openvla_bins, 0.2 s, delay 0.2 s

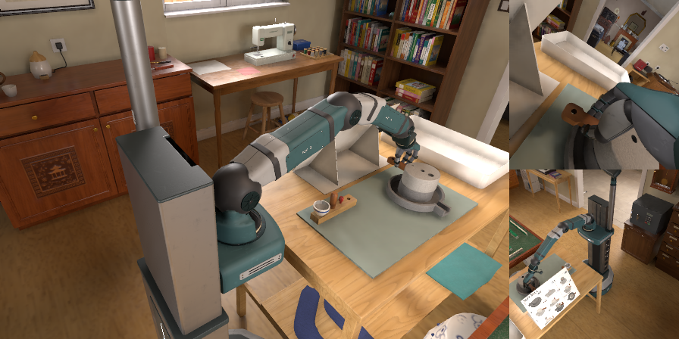R 558 -25 1303, -7 73 67, 90 -24 36, 18, tips 16 29 124, 20 61 125, 4 63 125. Base. Camera 1593, 1 -83 -56

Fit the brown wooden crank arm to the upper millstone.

130 127 129 134 132 133 7 127 126 129 128 128 128 128 129 129 128 128 128
